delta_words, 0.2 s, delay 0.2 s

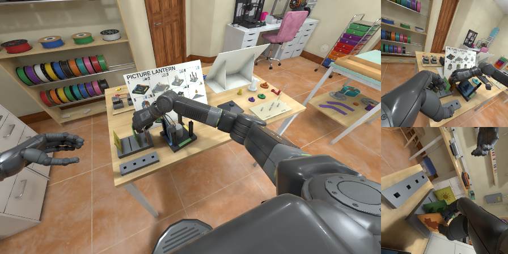R -221 507 441, -26 89 37, -89 -7 -46, 7, tips 15 36 125, 24 58 126, 6 58 125, -10 41 66, -21 39 60. L -337 356 225, 79 57 24, 30 0 -95, 50, tips 15 -14 124, 21 -79 126, 4 -79 125, -12 -80 122, -28 -82 109. Base. Head -23 48. Camera 1467, 0 75 67, 100 0 0

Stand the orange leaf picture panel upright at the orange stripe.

R left 1 tipaway 0 close 7t500506500i500493500m500492500r500500500l500500500 L right 0t500500500i500500500m500500500l500499500 B500500500
